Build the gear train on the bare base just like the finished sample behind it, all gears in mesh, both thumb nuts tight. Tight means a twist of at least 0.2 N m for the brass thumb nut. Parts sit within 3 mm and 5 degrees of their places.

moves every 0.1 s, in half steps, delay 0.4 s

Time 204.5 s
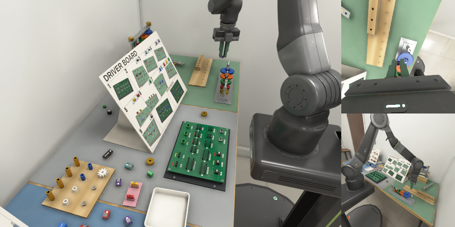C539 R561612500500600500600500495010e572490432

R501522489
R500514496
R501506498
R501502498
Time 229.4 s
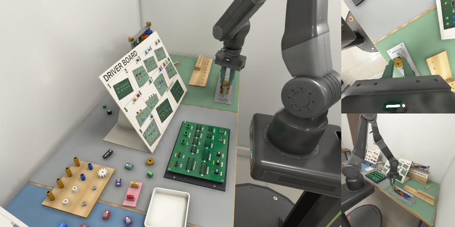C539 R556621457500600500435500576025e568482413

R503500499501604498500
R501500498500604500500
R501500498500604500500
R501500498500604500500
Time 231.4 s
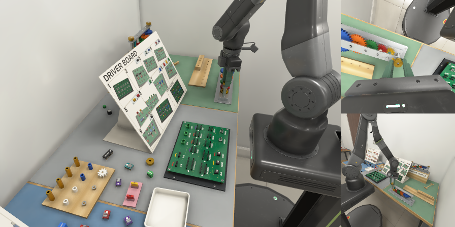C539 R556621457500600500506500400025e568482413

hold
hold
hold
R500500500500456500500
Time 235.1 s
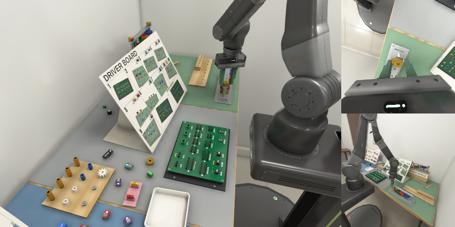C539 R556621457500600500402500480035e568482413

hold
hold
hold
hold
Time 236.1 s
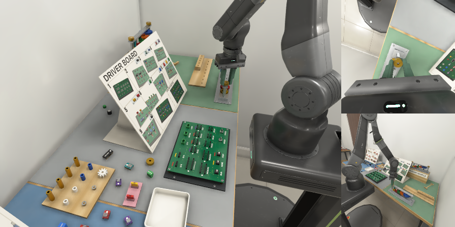C539 R556621457500600500400500490025e568482413

R501498498500604500500
R501498498500604500500
R501498498500604500500
R501498498500604500500
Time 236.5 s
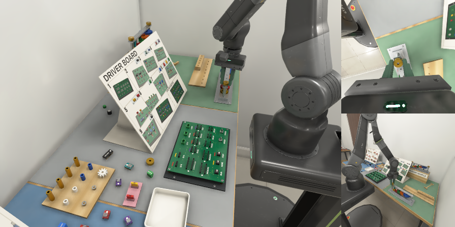C539 R556621457500600500416500554025e568482413

R501498498500604500500
R501498498500604500500
R501498498500604500500
R501498498500604500500
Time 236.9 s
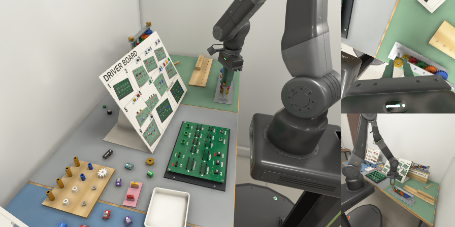C539 R556621457500600500488500599025e568482413

R501498498500604500500
R501498498500604500500
R501498498500604500500
R501498498500604500500
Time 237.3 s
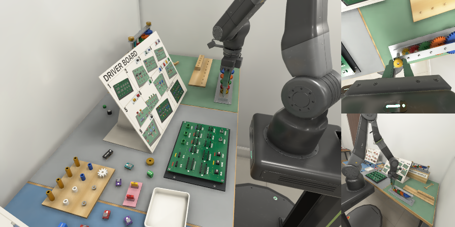C539 R556621457500600500561500579025e568482413

R501498498500604500500
R501498498500604500500
R501498498500604500500
R501498498500604500500
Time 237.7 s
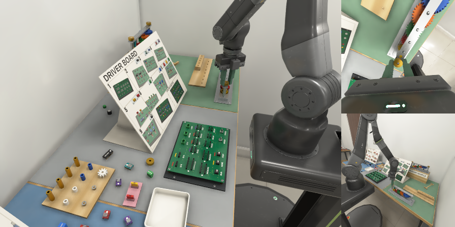C539 R556621457500600500599500514025e568482413

R501498498500604500500
R501498498500604500500
R501498498500604500500
R501498498500604500500
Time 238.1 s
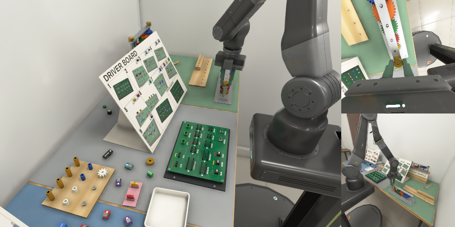C539 R556621457500600500586500449025e568482413

R501498498500604500500
R501498498500604500500
R501498498500596500510
R501498498500560500500
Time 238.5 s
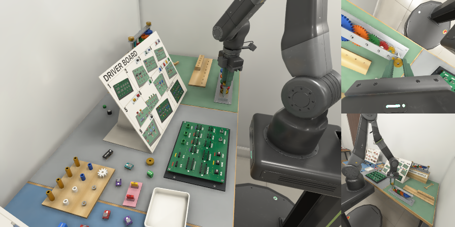C539 R556621457500600500525500403025e568482413

R501498498500522500500
R501498498500504500500
hold
hold
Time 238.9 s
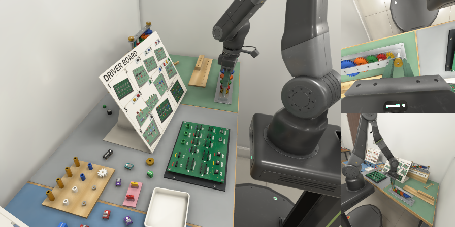C539 R556621457500600500456500410025e568482413

R501498498500456500500
R501498498500414500500
R500498500500398500500
R500500500500396500500
R501500498500396500500
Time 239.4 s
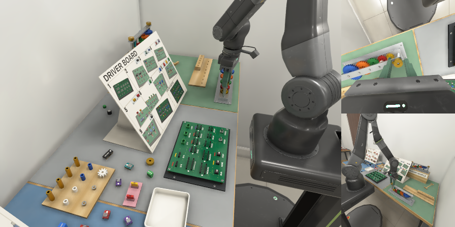C539 R556621457500600500452500412035e568482413

R501500498500396500500
R499498497500396500500
R499498497500396500500
R501500498500396500500
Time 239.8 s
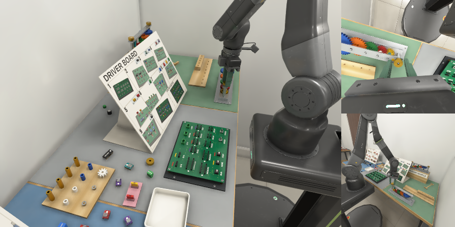C539 R556621457500600500519500402035e568482413

R501500498500396500500
R501500498500396500500
R501498498500396500500
R500498500500396500500
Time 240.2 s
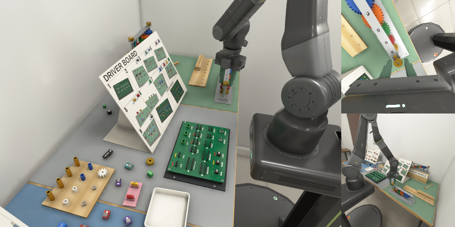C539 R556621457500600500588500452035e568482413

R500498500500396500500
R501500498500396500500
R501500498500396500500
R499500497500398500500
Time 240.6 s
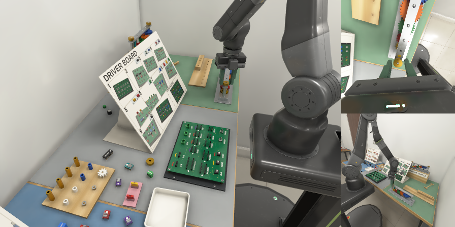C539 R556621457500600500596500527035e568482413

R499498497500398500500
R501498498500396500500
R500500500500396500500
R500500500500396500500
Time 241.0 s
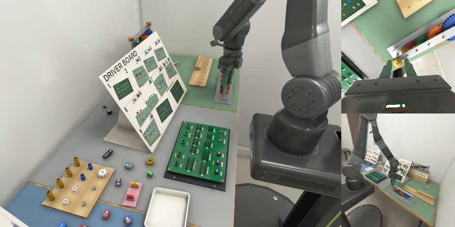C539 R556621457500600500557500582035e568482413

R501498498502396501500
R501498498502396501500
R501500498500396500500
R499500497500396500500
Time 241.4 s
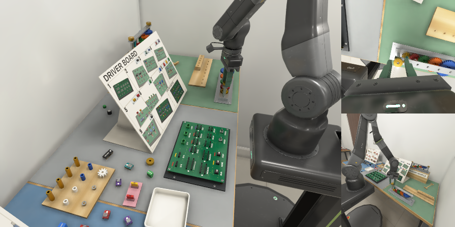C539 R556621457500600500484500599035e568482413

R499498497500396500500
R501498498500396500500
R500500500500404500500
R500500500500440500500
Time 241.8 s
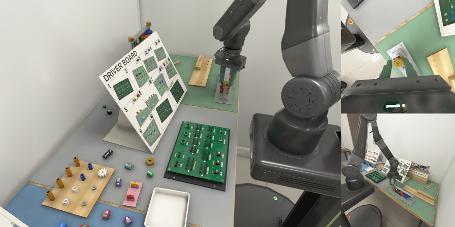C539 R556621457500600500414500551035e568482413

R501498498500478500500
R501498498
R501500498502500501465
hold
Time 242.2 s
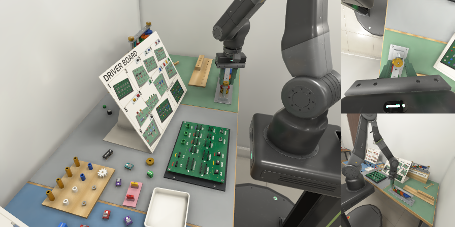C539 R556621457500600500402500482035e568482413

hold
hold
hold
hold
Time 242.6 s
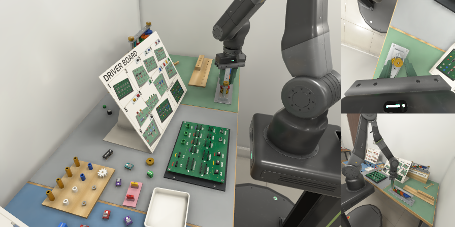C539 R556621457500600500403500478035e568482413

hold
hold
R501498498500544500500
R501498498500586500500
R501500498500602500500
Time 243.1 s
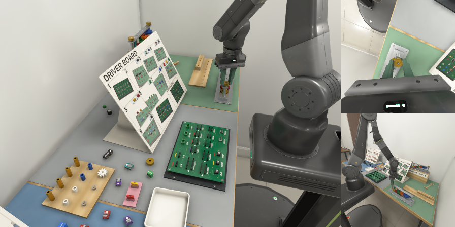C539 R556621457500600500402500478024e568482413

R501500498500604500500
R501500498500604500500
R501500498500604500500
R501500498500604500500
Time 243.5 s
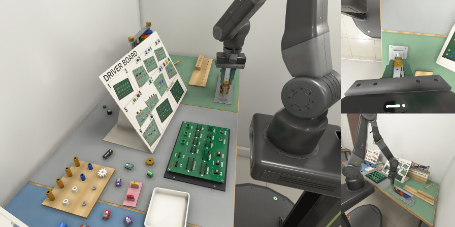C539 R556621457500600500402500518023e568482413

R501500498500604500500
R501500498500604500500
R501500498500604500500
R501500498500604500500
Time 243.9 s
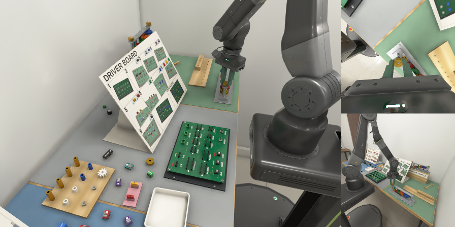C539 R556621457500600500451500587023e568482413

R501500498500604500500
R501500498500604500500
R501500498500604500500
R501500498500604500500
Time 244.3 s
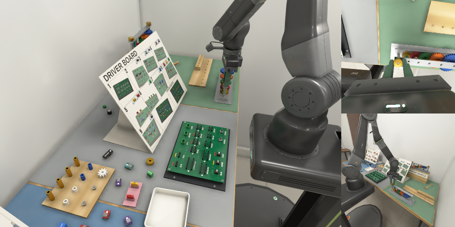C539 R556621457500600500526500596023e568482413

R501500498500604500500
R501500498500604500500
R501500498500604500500
R501500498500604500500
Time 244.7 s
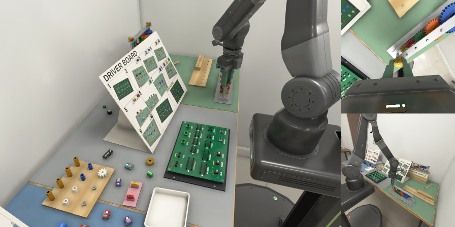C539 R556621457500600500581500559023e568482413

R501500498500604500500
R501500498500604500500
R501500498500604500500
R501500498500604500500
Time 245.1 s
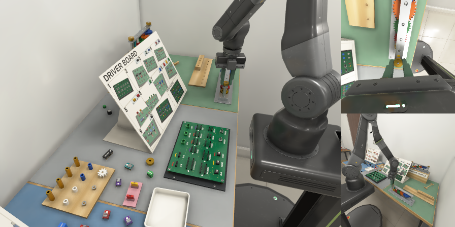C539 R556621457500600500597500475023e568482413

R501500498500604500500
R501500498500604500500
R501500498500604500500
R501500498500604500500
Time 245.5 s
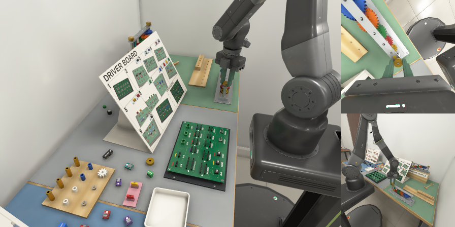C539 R556621457500600500552500414023e568482413

R501500498500596500512
R501500498500560500500
R501500498500522500500
hold
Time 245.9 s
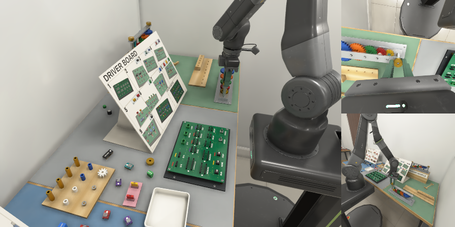C539 R556621457500600500486500401023e568482413

hold
hold
hold
hold
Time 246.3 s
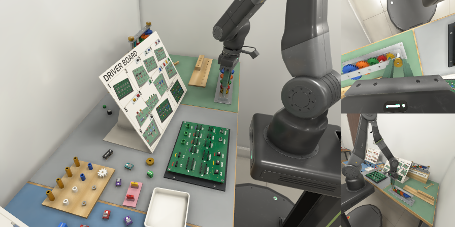C539 R556621457500600500452500412035e568482413

R500498500501458498500
R501500498501414498500
R501500498500398500500
R501500498500396500500
R500498500500396500500
R499498497500396500500
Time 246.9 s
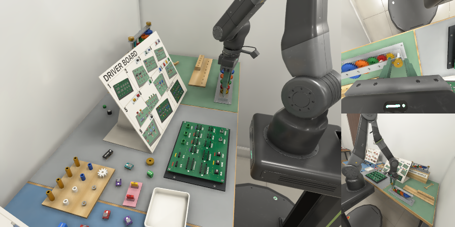C539 R556621457500600500471500404035e568482413

R501498498500396500500
R501500498500396500500
R501500498500396500500
R501500498500396500500
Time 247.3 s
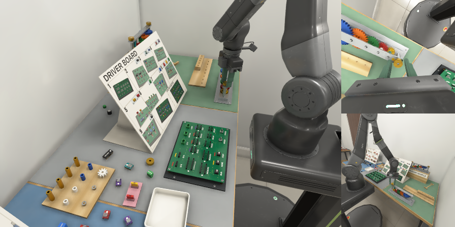C539 R556621457500600500538500407035e568482413

R500498500500396500500
R498498499500396500500
R499500497500396500500
R501500498500396500500
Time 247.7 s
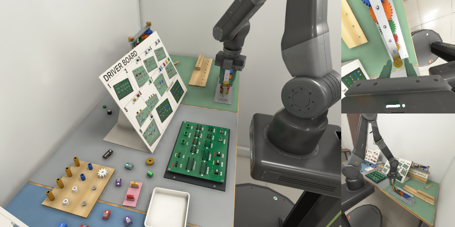C539 R556621457500600500592500461035e568482413

R501500498500396500500
R501498498500396500500
R501498498501396498500
R500500500501398498500
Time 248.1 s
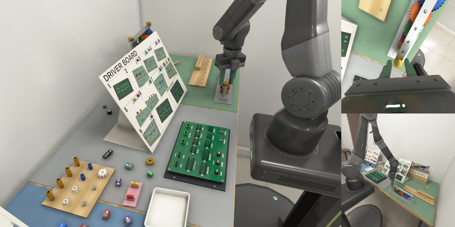C539 R556621457500600500589500546035e568482413

R499500497500398500500
R501498498500396500500
R501498498500396500500
R501500498500396500500
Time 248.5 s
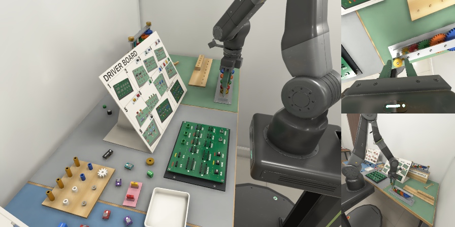C539 R556621457500600500541500591035e568482413

R500500500500396500500
R501500498500396500500
R499498497500396500500
R499498497500396500500
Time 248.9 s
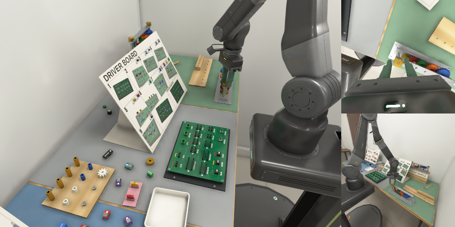C539 R556621457500600500465500594035e568482413

R500500500500396500500
R501500498500404500500
R501498498500440500500
R501498498500478500500
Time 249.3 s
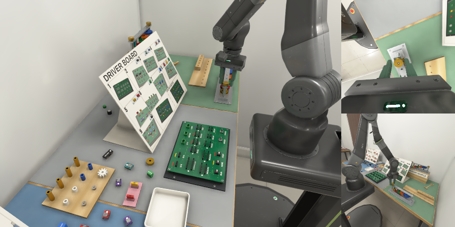C539 R556621457500600500406500533035e568482413

hold
R500500500502500501465
hold
hold
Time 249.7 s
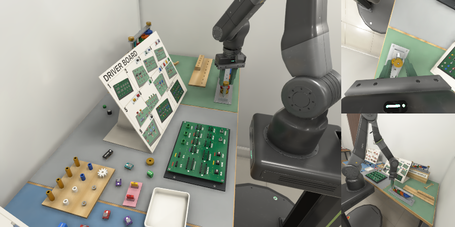C539 R556621457500600500402500480035e568482413

hold
hold
hold
hold
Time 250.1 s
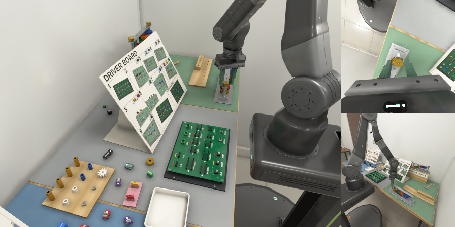C539 R556621457500600500403500478025e568482413

hold
R502500496498544499500
R502500496498586499500
R502500496500602500500
R502500496500604500500
R501500498500604500500
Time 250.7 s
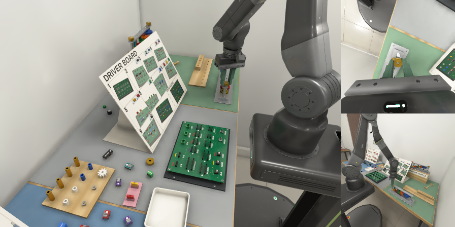C539 R556621457500600500401500490023e568482413

R501500498500604500500
R499500497500604500500
R499500497500604500500
R499500497500604500500
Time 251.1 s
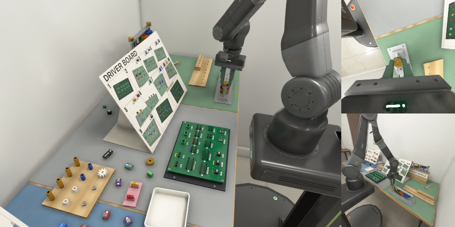C539 R556621457500600500422500562023e568482413

R499500497500604500500
R500500500500604500500
R500500500500604500500
R500500500500604500500
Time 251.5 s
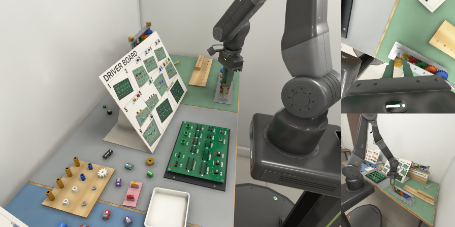C539 R556621457500600500488500599023e568482413

R500500500500604500500
R500500500500604500500
R500500500500604500500
R500500500500604500500
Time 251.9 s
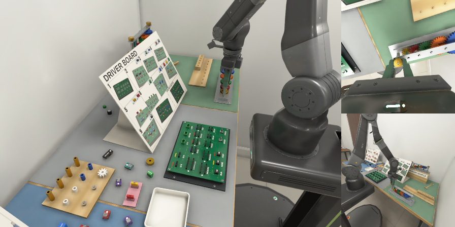C539 R556622457500600500561500579023e568482413

R500500500500604500500
R502500501500604500500
R502500501500604500500
R502500501501604498500
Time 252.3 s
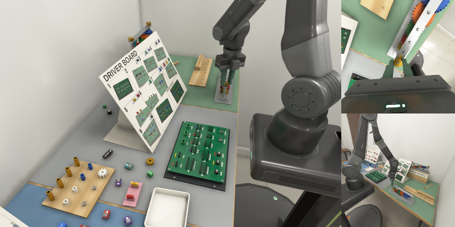C539 R556622457500600500599500514023e568482413

R502500501501604498500
R502500501500604500500
R503500499500604500500
R503500499500604500500
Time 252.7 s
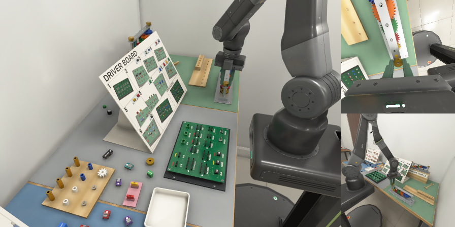C539 R555622457500600500580500441023e568482413

R503500499500604500500
R503500499500604500500
R503500499500596500512
R503500499500560500500
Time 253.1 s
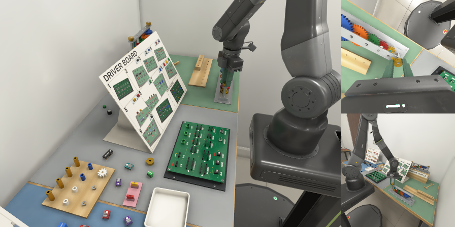C539 R555622457500600500525500403023e568482413

R504500497500522500500
hold
R501500498500500500500
hold
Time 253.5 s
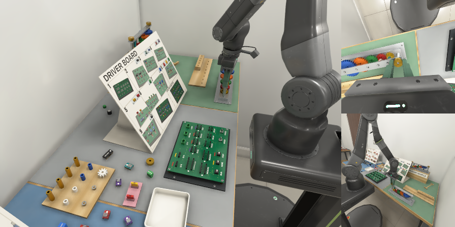C539 R555622457500600500455500410024e568482413

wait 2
R498498499500456500500
R498498499500414500500
R501498498500398500500
R501498498500396500500
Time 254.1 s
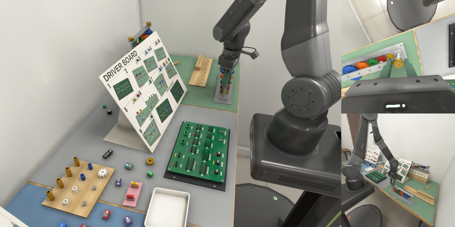C539 R556622457500600500452500412035e568482414

R501500498500396500500
R501500498500396500500
R501498498500396500500
R501498498500396500500
